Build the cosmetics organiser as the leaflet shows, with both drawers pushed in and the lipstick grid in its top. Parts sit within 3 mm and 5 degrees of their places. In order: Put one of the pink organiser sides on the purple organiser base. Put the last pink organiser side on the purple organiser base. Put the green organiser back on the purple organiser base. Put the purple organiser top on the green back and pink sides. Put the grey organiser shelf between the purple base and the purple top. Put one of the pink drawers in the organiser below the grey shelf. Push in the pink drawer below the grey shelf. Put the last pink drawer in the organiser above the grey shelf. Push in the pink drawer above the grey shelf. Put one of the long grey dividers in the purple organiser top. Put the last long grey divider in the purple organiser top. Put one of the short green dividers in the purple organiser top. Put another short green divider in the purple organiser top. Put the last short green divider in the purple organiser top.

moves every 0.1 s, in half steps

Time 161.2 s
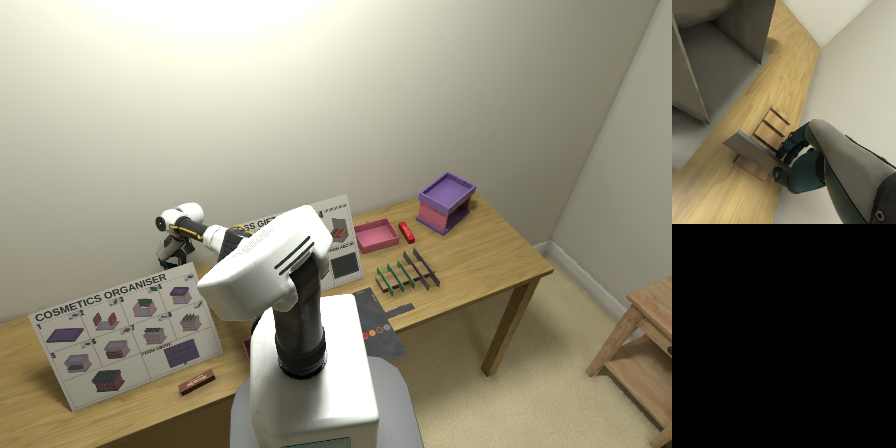C544 R369776491508599513405512471010t515535625i522561626m504559625r490540566l479539560e440702438

R505494494i499489497m500491496
Rt501507498i499491497m501490495
R505494494t501511497i499488496m501487493
Rt501516494i499487495m501486492
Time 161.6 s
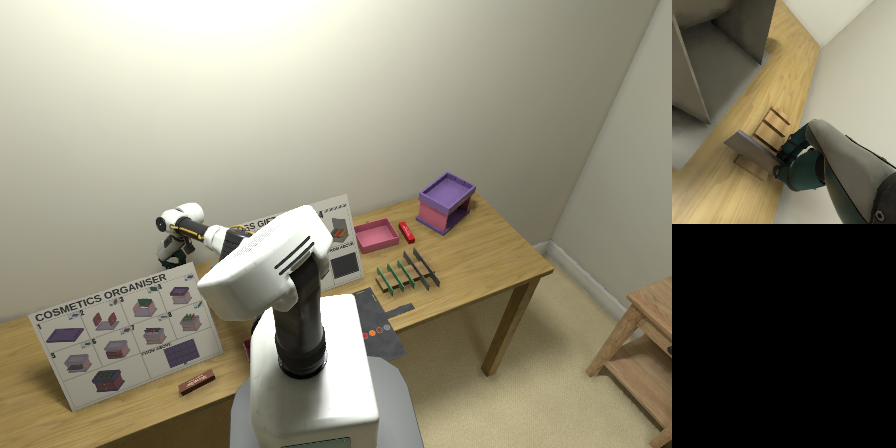C544 R369776491508599513405512471000t516537625i521553624m505552623r490540566l479539560e440702439

Rt502522492i499487494m500486492
Rt502528489i499485493m501487492
Rt503533485i499485492
hold
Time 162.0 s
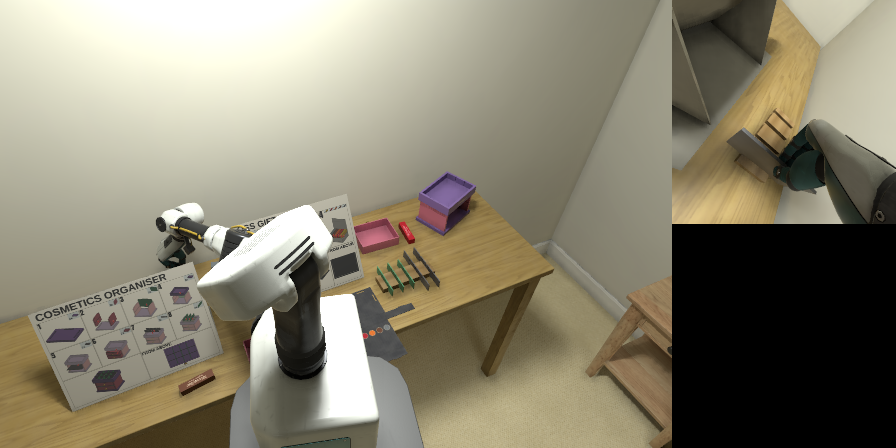C544 R369776491508599513405512471000t515537625i517551623m502550622r490540566l479539560e441702439

Rt500509497i502498499m502500500
Rt501514495i503497498m502500499
R504486495t502519492i503494497
R504474495t503523489i502490495m502496497
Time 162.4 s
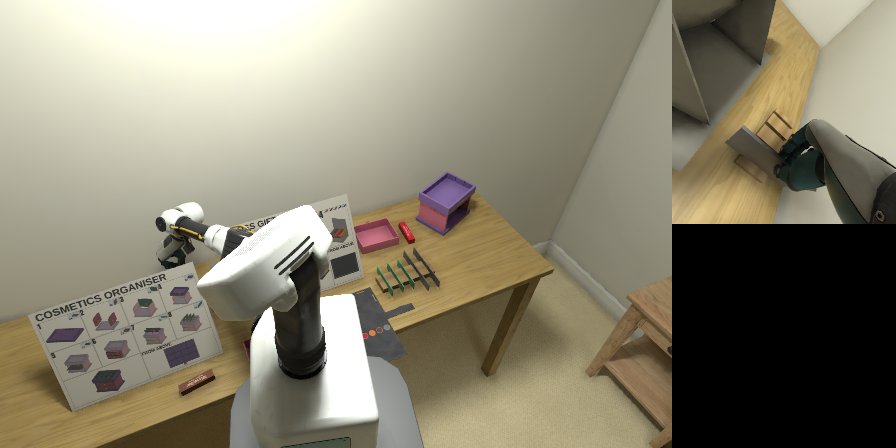C544 R369775491508599513405512471000t516539624i520554624m504553623r490540566l479539560e441702439

R505460496t503526488i500486494m502493497
R506452498t503528487m501490496
R505452496
R505458496
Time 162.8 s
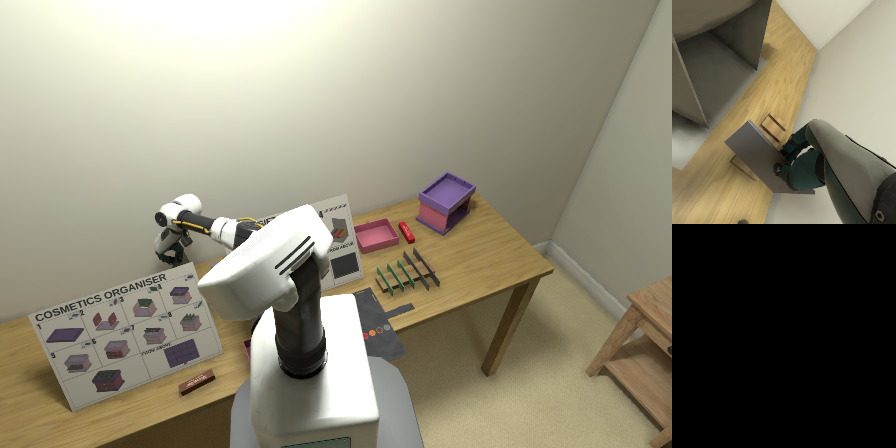C544 R369767491508599514405512471000t517540624i519555624m505553623r490540566l479539560e447700443

R504470495
R504484495
hold
hold
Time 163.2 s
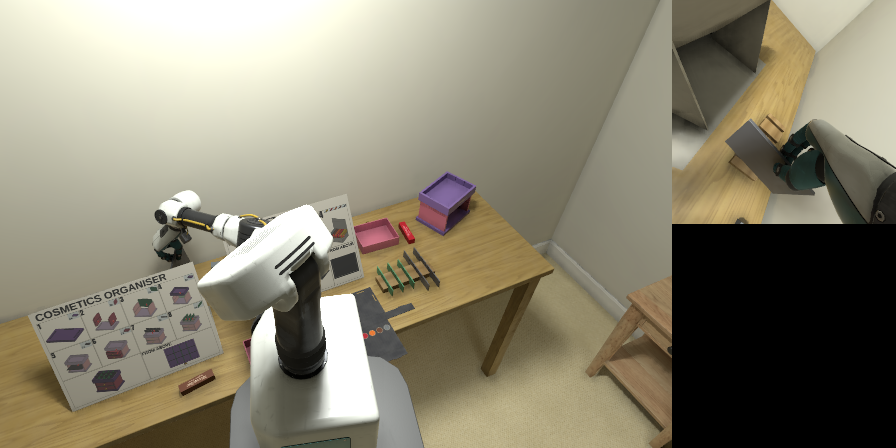C544 R369765491508599513405512471000t517540624i519555624m505553623r490540566l479539560e449699445

hold
hold
R502496496
hold
R502496496
